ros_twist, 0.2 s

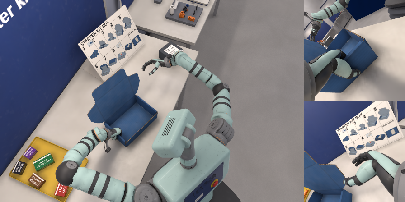R 644 -235 980, -3 96 -29, 97 -5 -25, 50, tips 13 8 105, 18 71 105, 4 71 105. L 485 110 827, 0 -4 -100, -8 100 -4, 4, tips 11 -31 104, 14 -47 105, 2 -47 105. Base. Camera -49 327 2137, 39 -34 -86, -65 -76 0

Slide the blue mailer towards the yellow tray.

right_twist: {linear: {x: 0.000, y: -0.002, z: 0.000}, angular: {x: 0.00, y: 0.00, z: 0.00}}
right_gripper: {position: 0.050}
right_thumb: {thumb_x: 0.000, thumb_y: 0.000, thumb_z: 0.000}
right_index: {index_x: 0.000, index_y: 0.000, index_z: 0.000}
right_middle: {middle_x: 0.000, middle_y: 0.000, middle_z: 0.000}
left_twist: {linear: {x: 0.000, y: 0.001, z: 0.002}, angular: {x: 0.00, y: 0.00, z: 0.00}}
left_gripper: {position: 0.000}
left_thumb: {thumb_x: 0.000, thumb_y: 0.000, thumb_z: 0.000}
left_index: {index_x: 0.000, index_y: 0.000, index_z: 0.000}
left_middle: {middle_x: 0.000, middle_y: 0.000, middle_z: 0.000}
cmd_vel: {linear: {x: 0.027, y: 0.038}, angular: {z: -0.07}}
